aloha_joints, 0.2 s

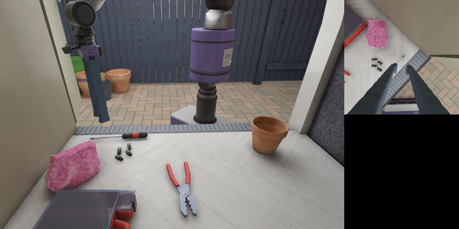R joints 93 67 67 0 46 6, -12 -880 628, 0 1 -100, -99 15 0, 46. Torso joints 105. Camera 758 -1225 1043, -60 64 -47, 73 68 0
[1.617, 1.169, 1.167, -0.006, 0.811, 0.111, 0.24, 0.105]

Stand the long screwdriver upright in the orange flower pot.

[1.613, 1.187, 1.149, -0.007, 0.804, 0.281, 0.24, 0.105]
